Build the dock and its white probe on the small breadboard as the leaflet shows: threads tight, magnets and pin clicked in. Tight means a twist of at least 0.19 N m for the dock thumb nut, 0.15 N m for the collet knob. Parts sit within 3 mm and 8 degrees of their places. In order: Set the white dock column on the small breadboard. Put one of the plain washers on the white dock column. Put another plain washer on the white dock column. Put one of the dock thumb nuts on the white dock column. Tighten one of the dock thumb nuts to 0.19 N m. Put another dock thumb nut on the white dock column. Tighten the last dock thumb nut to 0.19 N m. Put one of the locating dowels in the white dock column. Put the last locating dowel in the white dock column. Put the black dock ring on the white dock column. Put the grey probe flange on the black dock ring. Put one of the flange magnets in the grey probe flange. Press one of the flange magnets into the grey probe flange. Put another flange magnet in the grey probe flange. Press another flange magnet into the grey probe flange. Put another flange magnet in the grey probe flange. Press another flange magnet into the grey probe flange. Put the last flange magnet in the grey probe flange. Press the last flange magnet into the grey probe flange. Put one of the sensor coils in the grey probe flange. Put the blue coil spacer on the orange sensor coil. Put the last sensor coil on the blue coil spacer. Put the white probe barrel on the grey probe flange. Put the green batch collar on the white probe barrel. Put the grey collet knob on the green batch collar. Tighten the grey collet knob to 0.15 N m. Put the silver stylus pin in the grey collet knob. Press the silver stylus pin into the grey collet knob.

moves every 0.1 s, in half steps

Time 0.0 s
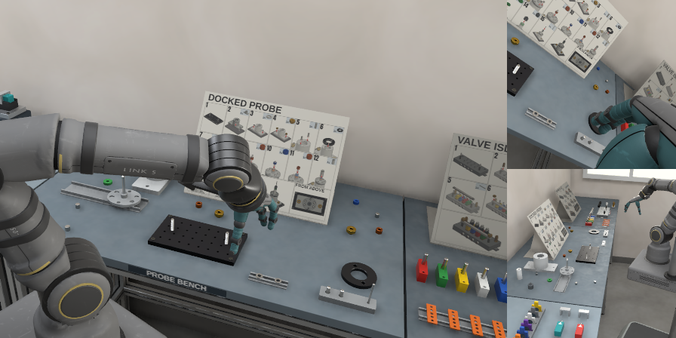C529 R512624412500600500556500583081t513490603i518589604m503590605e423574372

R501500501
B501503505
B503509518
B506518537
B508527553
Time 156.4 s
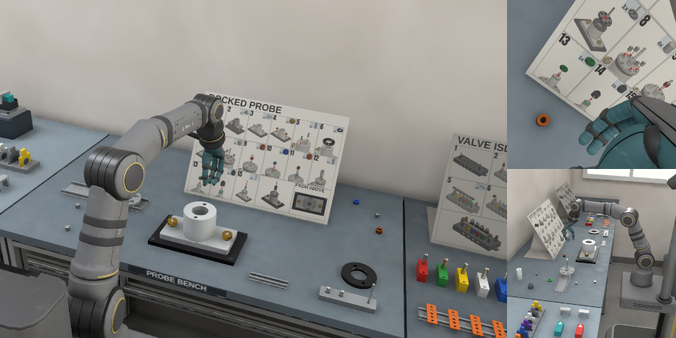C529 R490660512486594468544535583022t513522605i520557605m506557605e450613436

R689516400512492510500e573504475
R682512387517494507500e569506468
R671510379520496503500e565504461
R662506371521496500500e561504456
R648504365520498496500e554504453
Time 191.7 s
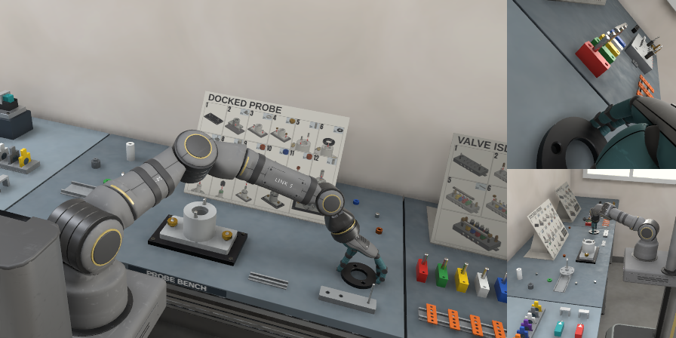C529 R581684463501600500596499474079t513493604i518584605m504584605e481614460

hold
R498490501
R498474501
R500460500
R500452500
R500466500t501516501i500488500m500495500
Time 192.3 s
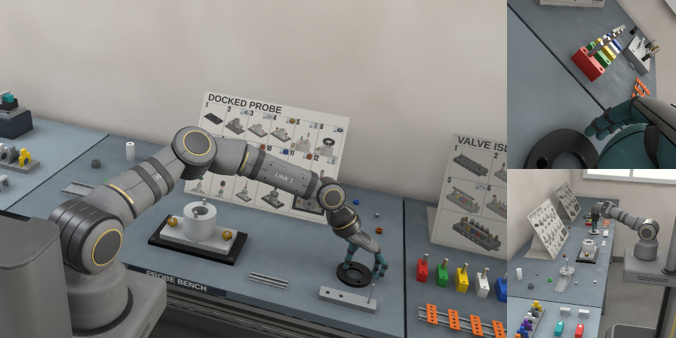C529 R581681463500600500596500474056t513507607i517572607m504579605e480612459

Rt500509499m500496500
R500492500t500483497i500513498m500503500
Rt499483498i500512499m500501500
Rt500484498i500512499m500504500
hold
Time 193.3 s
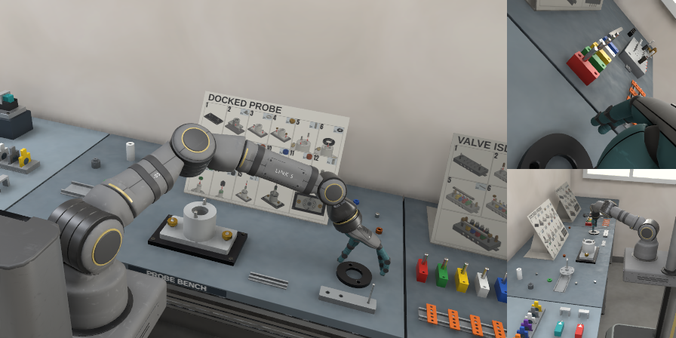C529 R581678463500600500596500474081t513490603i518589604m504589606e480610459

hold
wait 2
R489488501
R481478503501500502500
R480476504
hold
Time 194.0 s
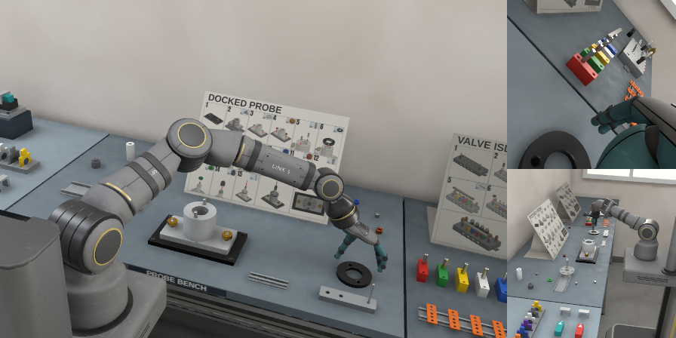C529 R579675464500600500596500474081t513490603i518589604m504589606e478608460

hold
hold
hold
R500524500
R500548500
R499562498
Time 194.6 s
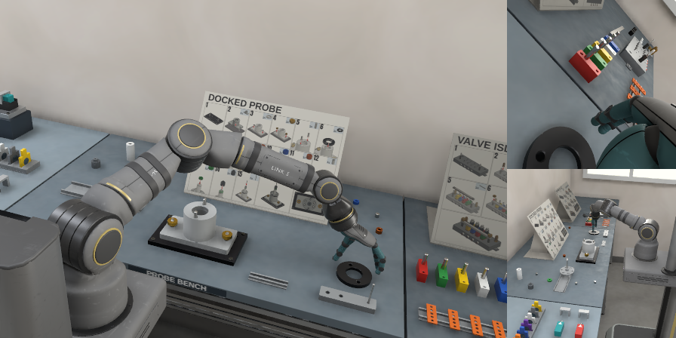C529 R579678464500600500596500474081t513490603i518589604m504589606e478609460

R500558500
R499540498
hold
hold
hold
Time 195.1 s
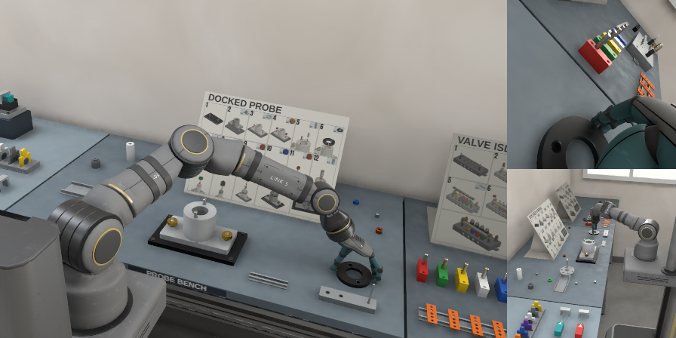C529 R579684464500600500596500474081t513490603i518589604m504590605e479612460

hold
Rt500504501i500493501m500495500
hold
Rt500504501i500496501m500495500
R498502501t500503501i500500501m500494501
Rm500494501
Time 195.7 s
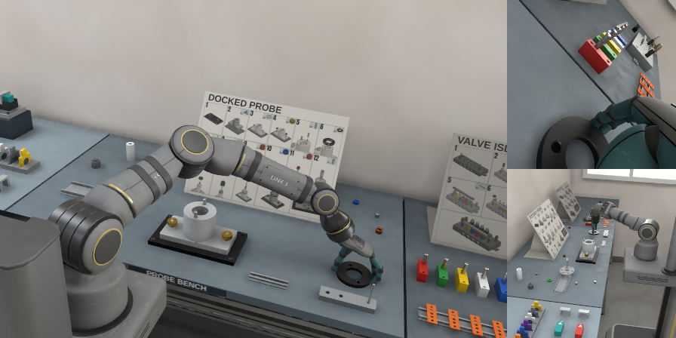C529 R579685464500600500596500474081t513491604i518586605m504587605e479612460

Rm500494501
Ri500499500m500499500
Rt500510502i500495501m500497500
Rt500518503i500489502m500494500
Rt501524503i499485503m500491501
hold
R500502500500500500500t501524502i499485503m500490501
hold
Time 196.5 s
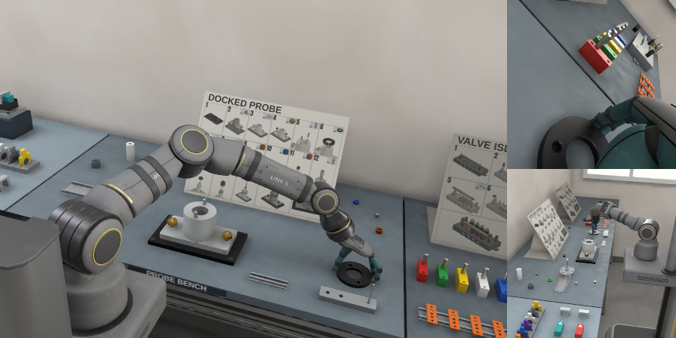C529 R578684464500600500596500474079t512494605i518585605m504585605e479612460

hold
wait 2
R500488500
R500474500
R500460500
R500452500
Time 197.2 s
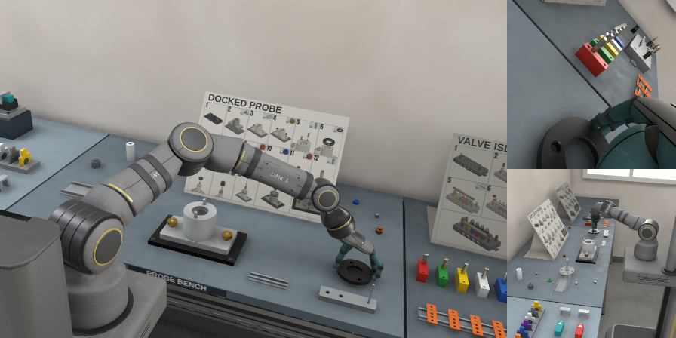C529 R579682464500600500596500474078t513494605i518585605m503585605e478611460

R500460500
hold
hold
hold
hold
hold
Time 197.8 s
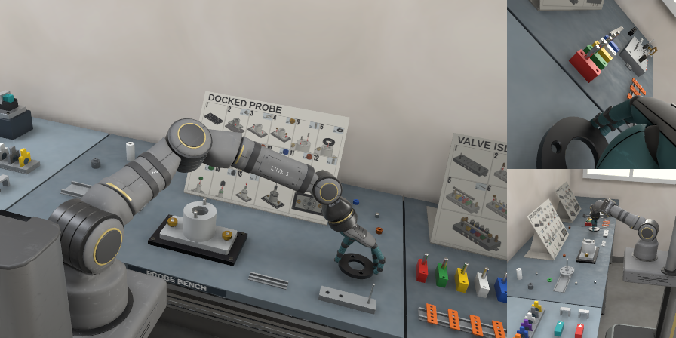C529 R579677464500600500596500474078t513494605i518585605m503585605e478608460

R476490506500504500500
R449482511500506500500
R409470521500510500500
R380462525500514500500t499523502e385460536
R358454530500516500500e362462535
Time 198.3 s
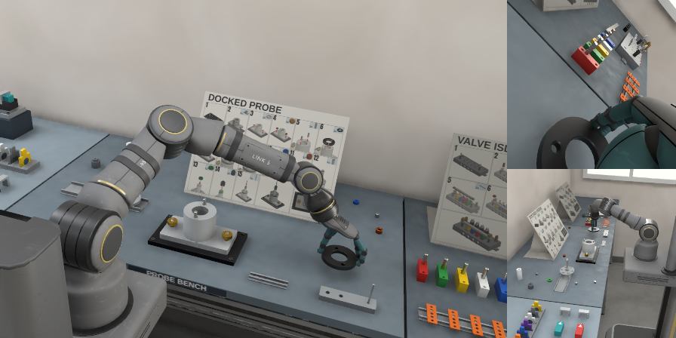C529 R566673467500600500595500469078t512494604i518585605m503585605e468604464

R345452533498518501500
R341450533498520501500
R339450534499520503500
R337448535499520503500
R337448535499520503500
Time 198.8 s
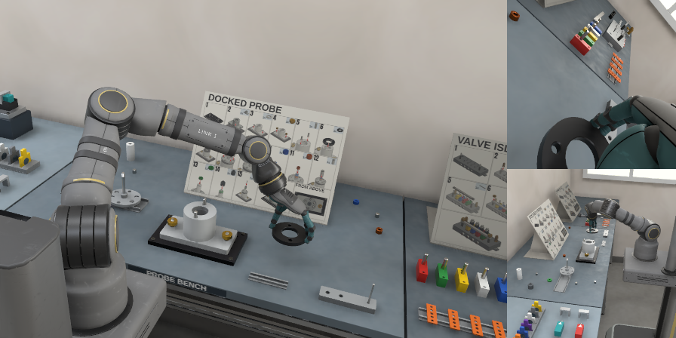C529 R535664474500600501590500457078t512494604i518585605m503585605e439598467

R336450533498520501500
R339450534498520501500e364512461
R339450534498520501500
R339450534498520501500t501523502
R343454533498518501500
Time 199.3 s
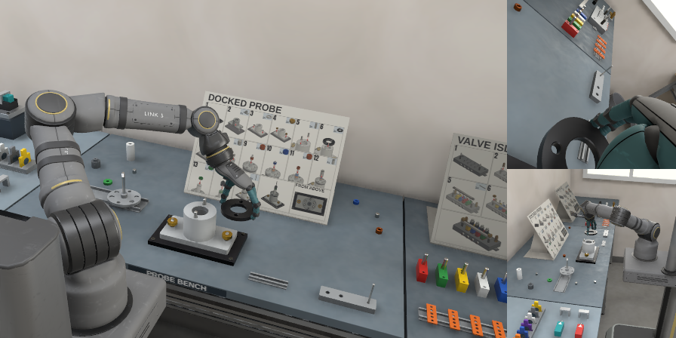C529 R507656480501600500585500447078t512494604i518585605m503585605e412599460

R353464531498518501500
R382486524498514501500
R413506519499512503500
R449514511
hold
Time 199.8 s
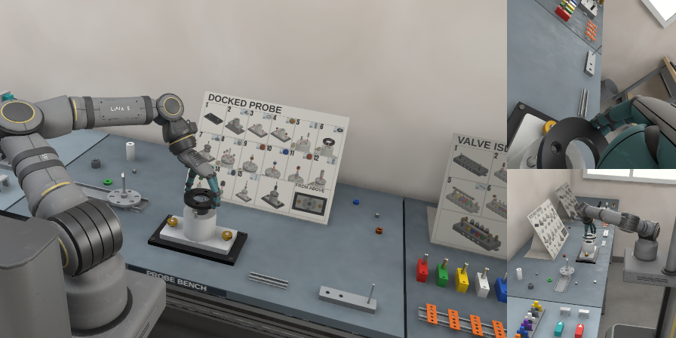C529 R484653485500600500579500439078t512494604i518585605m503585605e400603452

hold
R500500500
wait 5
R504498498
hold
Rt502522502
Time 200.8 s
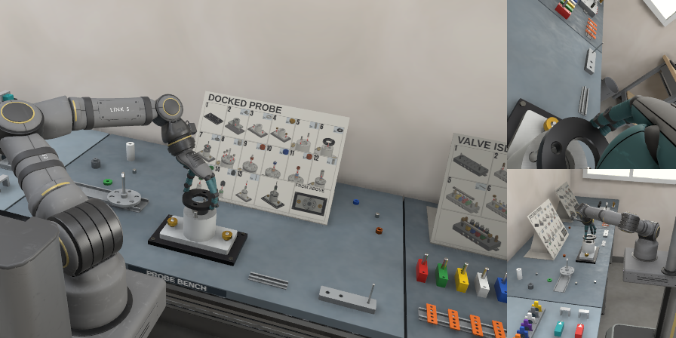C529 R484654485500600500579500439078t512494604i518585605m503585605e399603452

hold
hold
R502506504503500496500
R503514505503500494500
R503520505
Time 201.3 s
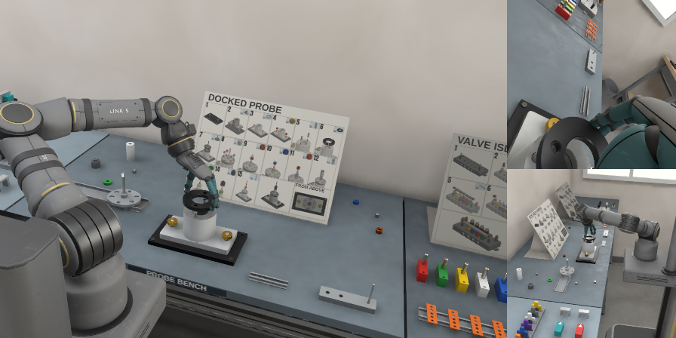C529 R484655486502600501579499439078t513494604i518585606m503585605e399603452

R502520504503500496500
R503518501
R503518501t499523502m501491500
R502520499
R502522499
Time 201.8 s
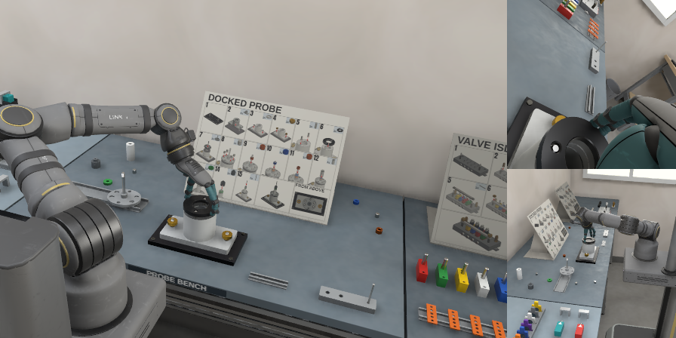C529 R484659486503600502579499439078t513494604i518585606m504585605e398605452

R502518499
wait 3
R500502500t500517502i499489502m500493500
Rt500506501i500496501m500498500
Rt500499500i500501500m500501500
Rt500499500i500501500m500501500
Rt500499500i500501500m500502501
Rt500499499m500502500
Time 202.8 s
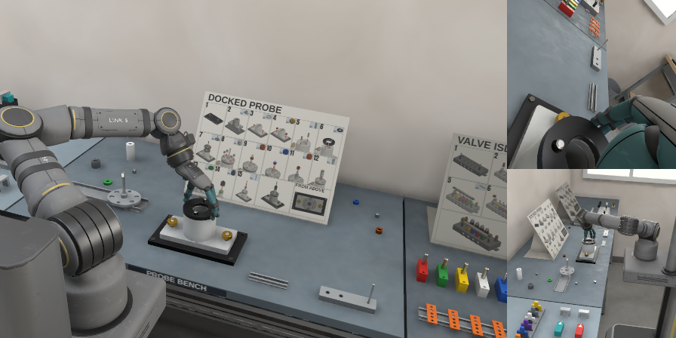C529 R484661486503600502579499439081t512492604i518588605m504587605e398606452

Rt500498499m500502500
hold
Rt500499500
hold
hold
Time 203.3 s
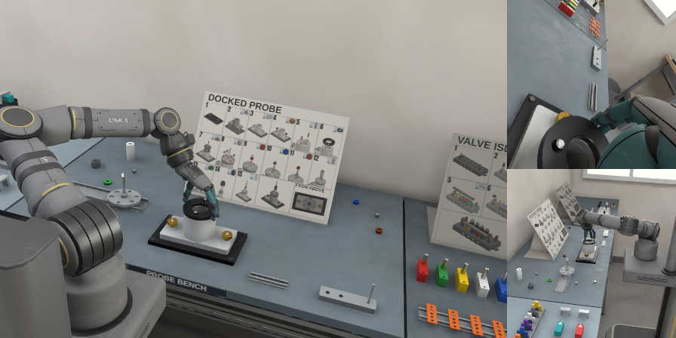C529 R484662486503600502579499439081t512490603i518588605m504589605e398606452

hold
Ri499499500
hold
hold
Ri500499501
hold
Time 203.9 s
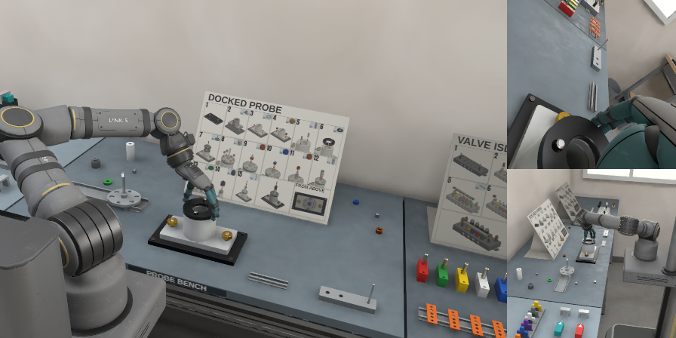C529 R484662486503600502579499439081t512490603i518588604m504589605e398606452

hold
hold
R503500501
hold
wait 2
R501488502e497502499
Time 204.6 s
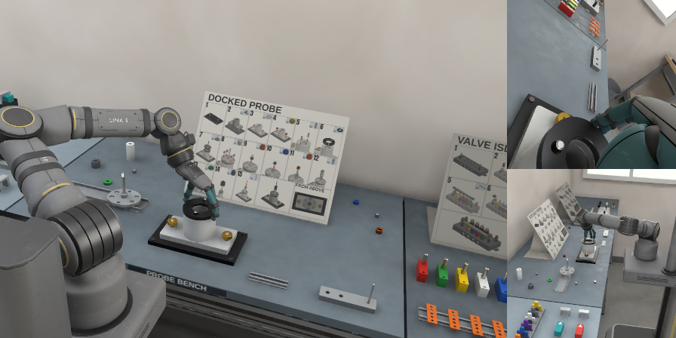C529 R484661486503600502579499439081t512490603i517587605m504589605e398606453

R501474502e498496496
R500464500e497494495
R502464499i501501500
R502474499t500499500i500503499
hold
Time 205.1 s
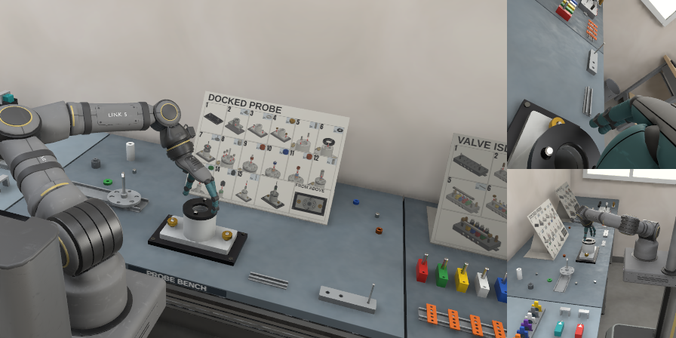C529 R484656486503600502579499439081t512490603i518586605m504589605e398605452

Ri500502499
hold
Ri500501500
hold
Ri500501500
hold
Ri501500500
Ri502500500m501501500
Rm502501500
hold
